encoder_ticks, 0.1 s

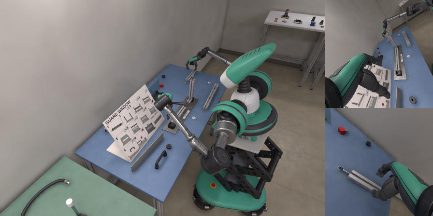R joints 82 53 -48 65 71 -68 -6, 693 -415 850, -1 0 -100, 99 17 -1, 48, tips 15 15 124, 23 78 125, 7 78 125, -10 40 66, -22 39 60. L joints 94 110 -47 112 145 -80 -42, 370 353 1072, 13 -22 -97, -52 81 -26, 96, tips 15 12 123, 21 -106 124, 4 -106 125, -13 -107 122, -28 -104 102. Torso joints 134. Base. Camera -130 1019 1791, 48 -59 -65, -78 -63 -1
2986,2652,1505,2788,2856,1275,1977,48,15,15,124,23,78,125,7,78,125,-10,40,66,-22,39,60,3121,3300,1515,3327,3695,1134,1566,96,15,12,123,21,-106,124,4,-106,125,-13,-107,122,-28,-104,102,134,0,0,2048

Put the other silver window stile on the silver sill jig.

2976,2654,1505,2793,2852,1286,1977,48,15,15,124,23,78,125,7,79,125,-10,40,66,-21,39,60,3121,3300,1515,3328,3695,1134,1566,96,15,12,123,21,-106,124,4,-106,125,-12,-107,122,-28,-104,102,134,0,0,2048
